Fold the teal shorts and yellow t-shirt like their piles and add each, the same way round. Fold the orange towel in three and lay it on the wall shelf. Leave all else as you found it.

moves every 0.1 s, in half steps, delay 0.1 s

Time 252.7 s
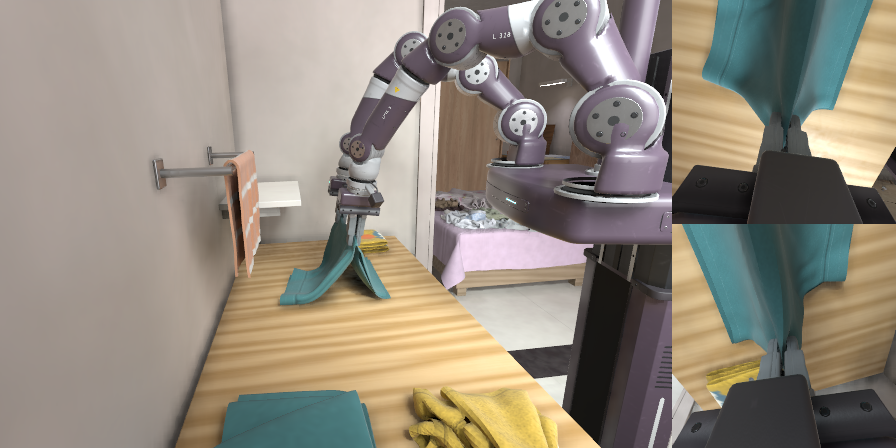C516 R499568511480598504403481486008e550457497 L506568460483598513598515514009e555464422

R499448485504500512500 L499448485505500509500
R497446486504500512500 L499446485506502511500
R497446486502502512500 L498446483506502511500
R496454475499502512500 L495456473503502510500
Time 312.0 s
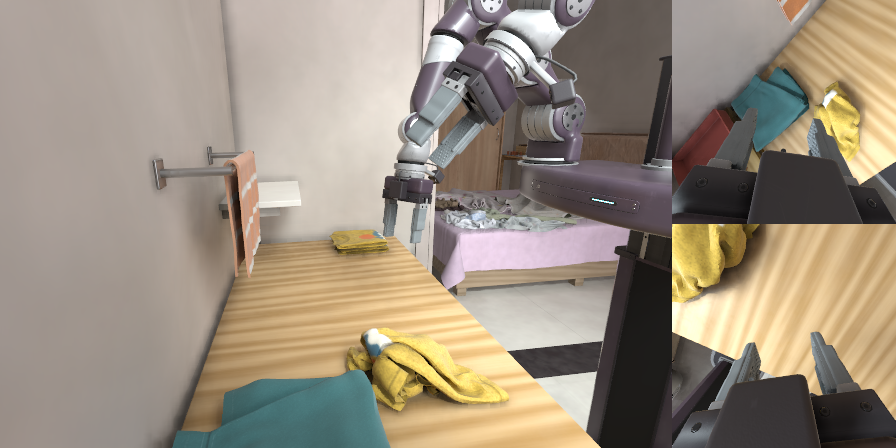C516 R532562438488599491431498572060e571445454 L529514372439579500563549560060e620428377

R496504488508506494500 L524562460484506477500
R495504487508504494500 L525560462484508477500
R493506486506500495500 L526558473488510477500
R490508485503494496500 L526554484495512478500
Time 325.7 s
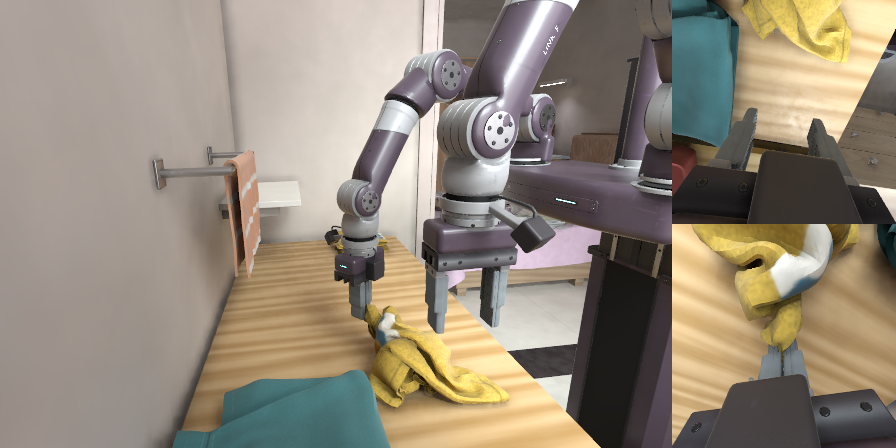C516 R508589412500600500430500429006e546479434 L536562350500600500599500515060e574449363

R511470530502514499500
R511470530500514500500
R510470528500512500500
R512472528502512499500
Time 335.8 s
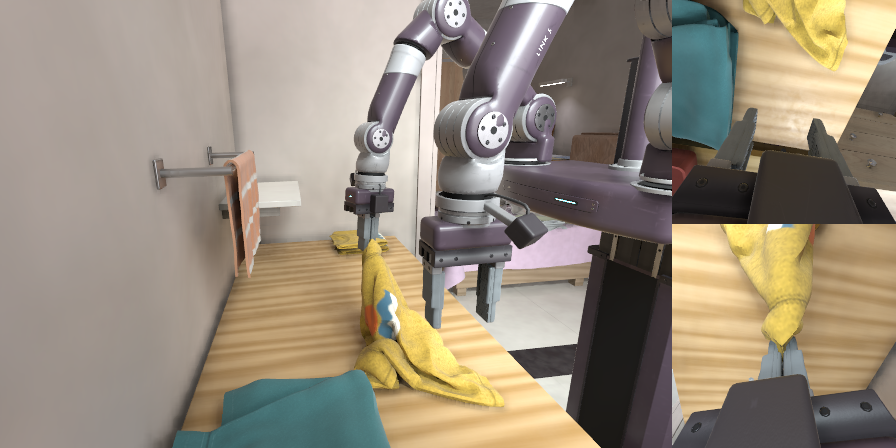C516 R513564437492600497411491455006e554450453 L536562353500600500599500515060e574449365

R505468536497514504500 L501502506
R506470537497512504500 L501502506
R506470537497512504500 L502502508
R506472537498512505500 L502502508
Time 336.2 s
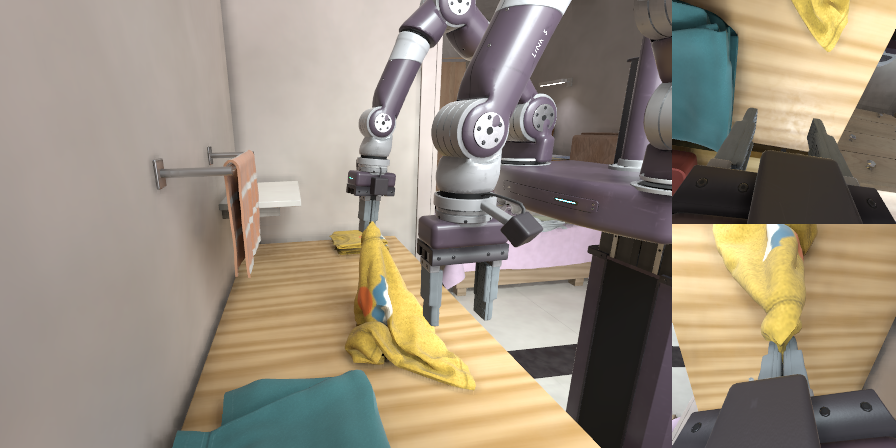C516 R514557445488599495408487464006e558443459 L535562355500600500599500515060e574448366

R504482543501512502500 L504502507
R503496548501510497500 L505502509
R503502550501510497500 L503502510
R503502550501510497500 L503502510
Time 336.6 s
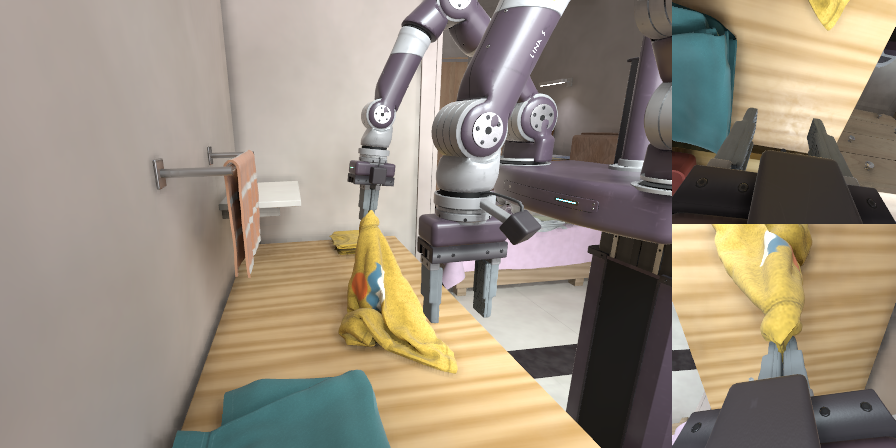C516 R514554455488599496405487471006e560441465 L536562357500600500599500515060e574448367

R503502550503510496500 L506502511
R503502550503510496500 L506502511
R504502552501512497500 L505502509
R504502552502512499500 L505502509
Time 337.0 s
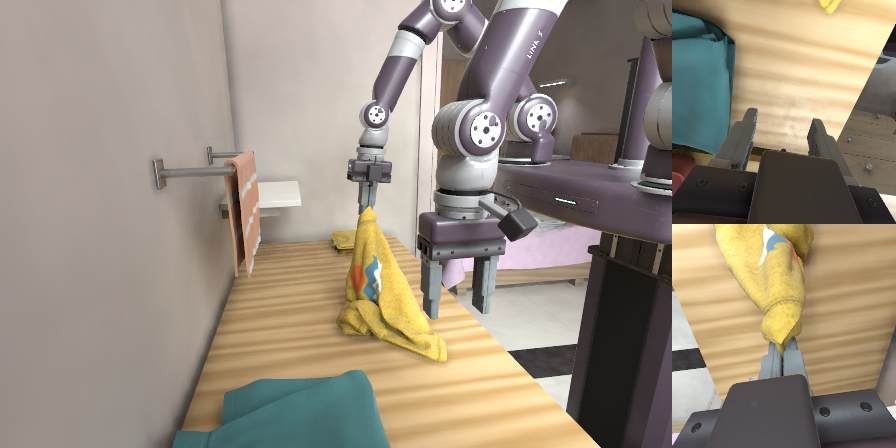C516 R514554467490599497403490479006e559440471 L536562359500600500599500515060e574448368

R503502550504510498500 L506502511
R503504548503510496500 L506502511
R502514544500506496500 L506502511
R502526539500502496500 L506502511
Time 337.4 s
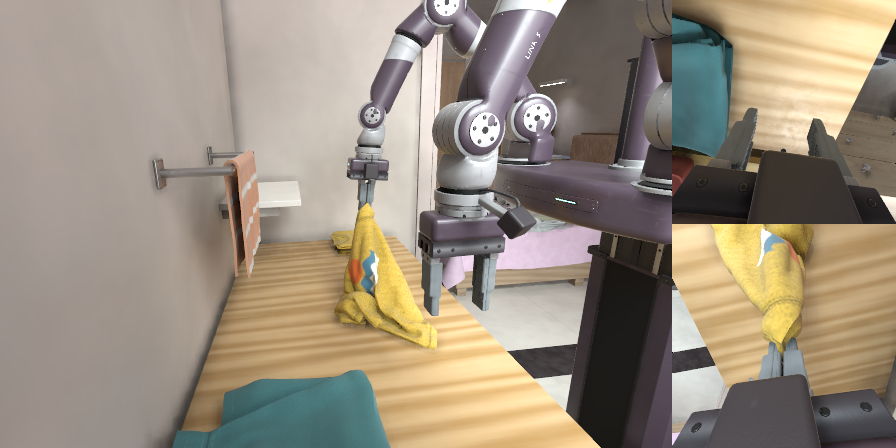C516 R515556478493600499401493485006e558441476 L537562361500600500599500515060e575447370

R502530535502500495500 L506502512
R502530535502500495500 L506502512
R504530534502500495500 L506502511
R502530535502500495500 L504502512
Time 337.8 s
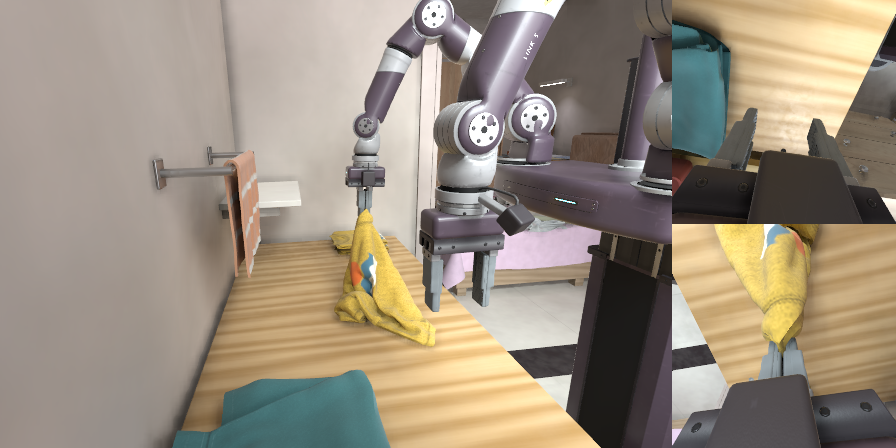C516 R515563486498600499401498485006e553446481 L538562364500600500599500515060e575447371

R501530533502500495500 L505502513
R502528530500500496500 L506502512
R503518519501500497490
R503506505
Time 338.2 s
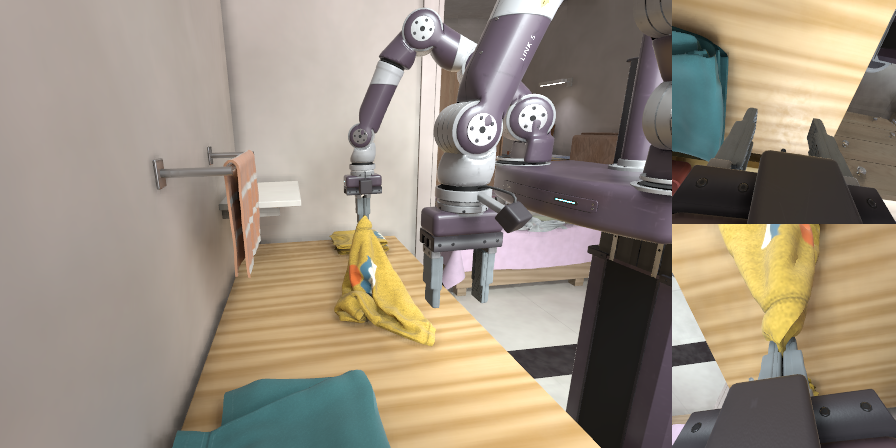C516 R515567491501600499401500485006e550451485 L539562366500600500599500515060e575446372

hold
R502500499
hold
hold
hold
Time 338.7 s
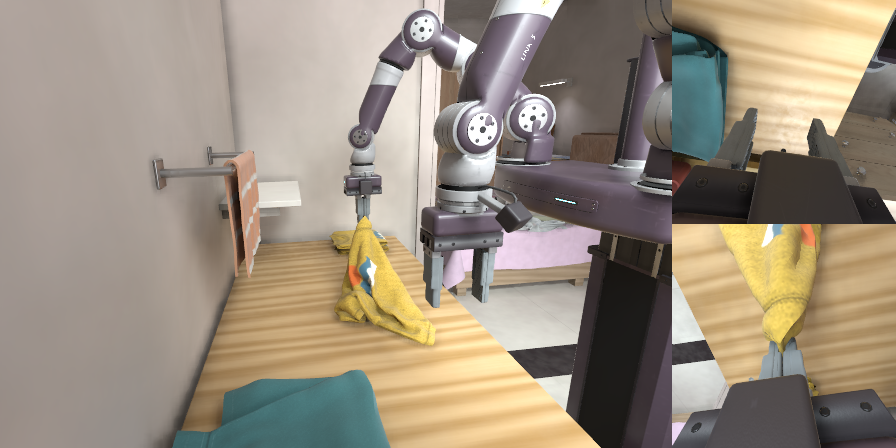C516 R515567491500600500401500485005e550451485 L539562366500600500599500515060e575446372

hold
hold
hold
R504502498
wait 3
L493504531
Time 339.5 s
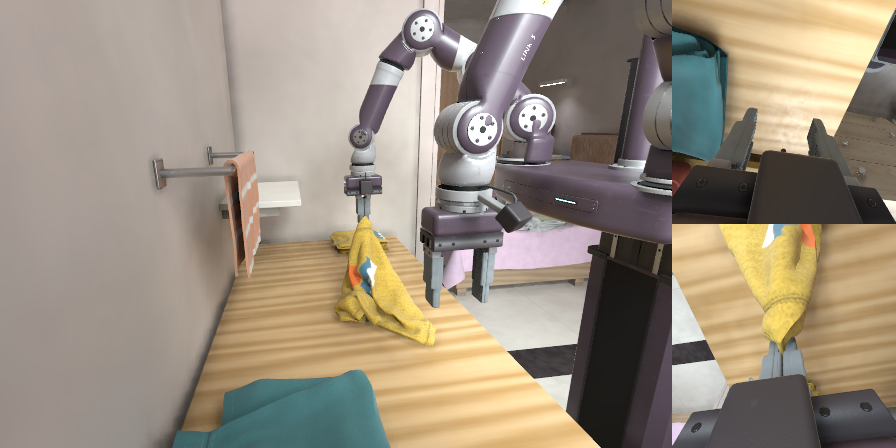C516 R515567491500600500401500485005e550451485 L539562366500600500599500515060e575446372

L486508559
L482508570499500498500
L481508568
L480510569
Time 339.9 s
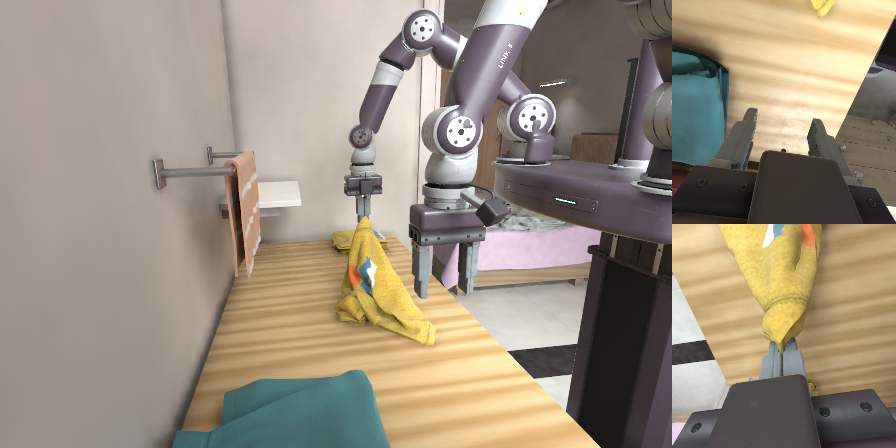C516 R515567491500600500401500485005e550451485 L535563378501600499599499515060e572448381

L482510570501500502500
L482508570
L482508570
L481510568
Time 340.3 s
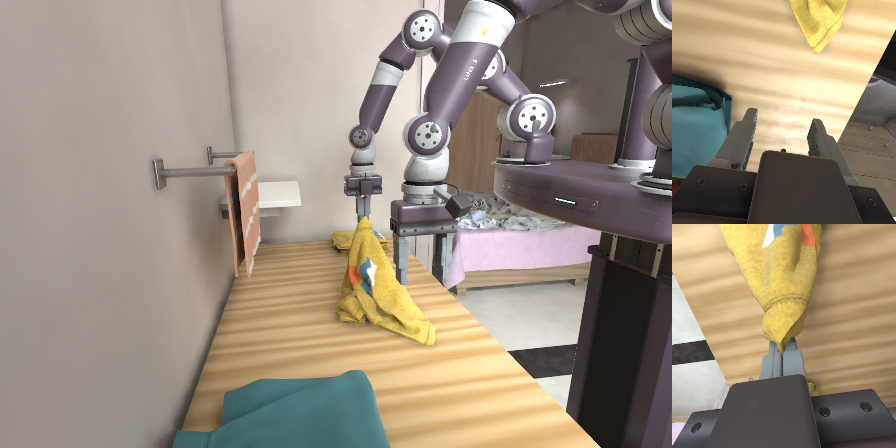C516 R515567491500600500401500485005e550451485 L531564393500600499599500515060e570451390

L481510568
L481508568
L482508570
L482510570
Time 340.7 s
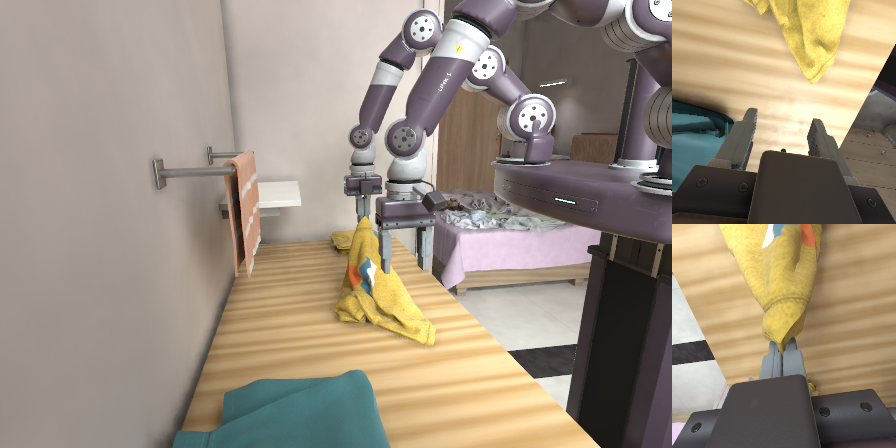C516 R515567491500600500401500485005e550451485 L526566408500600499599500515060e568455398

L484510565
L490506541
hold
hold
